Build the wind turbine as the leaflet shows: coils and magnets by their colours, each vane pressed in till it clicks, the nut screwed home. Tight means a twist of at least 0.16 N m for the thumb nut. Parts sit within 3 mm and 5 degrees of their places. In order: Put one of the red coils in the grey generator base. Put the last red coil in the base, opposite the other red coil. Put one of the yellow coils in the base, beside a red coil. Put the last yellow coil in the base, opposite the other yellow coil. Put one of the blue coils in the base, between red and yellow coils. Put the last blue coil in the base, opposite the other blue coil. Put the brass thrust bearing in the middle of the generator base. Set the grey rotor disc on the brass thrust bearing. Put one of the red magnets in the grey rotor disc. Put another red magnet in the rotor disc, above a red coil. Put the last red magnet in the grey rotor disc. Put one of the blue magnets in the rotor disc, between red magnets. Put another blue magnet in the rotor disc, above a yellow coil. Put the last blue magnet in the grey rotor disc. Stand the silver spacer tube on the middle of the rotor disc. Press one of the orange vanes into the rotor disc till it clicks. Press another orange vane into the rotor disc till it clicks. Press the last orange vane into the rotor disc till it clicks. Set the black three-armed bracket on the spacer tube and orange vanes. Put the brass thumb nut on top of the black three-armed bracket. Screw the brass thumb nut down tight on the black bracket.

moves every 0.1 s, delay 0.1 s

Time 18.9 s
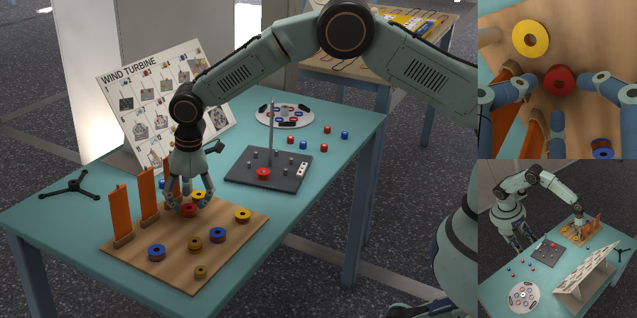C530 R474667487493600504519505402048t500468647i528516646m473516647e554561473

R500506500
R500506500
R500505500
R500505500
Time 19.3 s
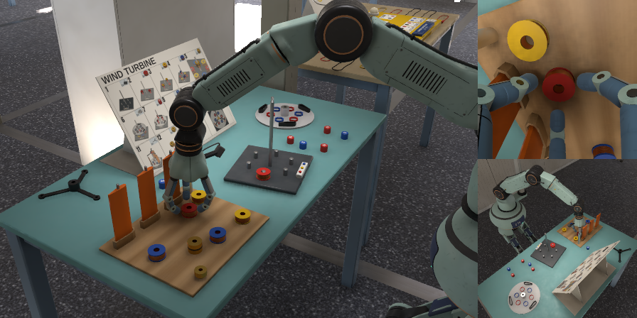C530 R474670487493600504519505402048t500468647i528516646m473516647e553563474

R500506500
R500506500
R500506500
R500504500
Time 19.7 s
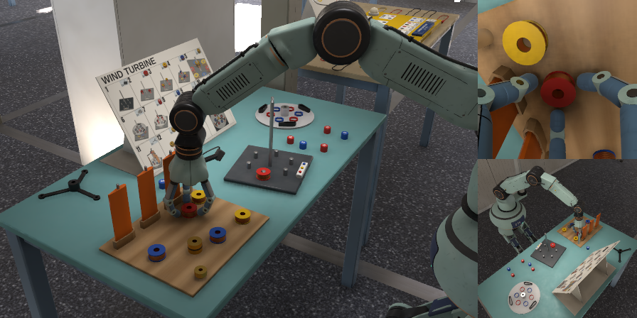C530 R474672487493600504519505402048t500468647i528516646m473516647e552564474

hold
hold
Rt500505500i496498500m505497500
hold
Rt500505500i496498500m505497500
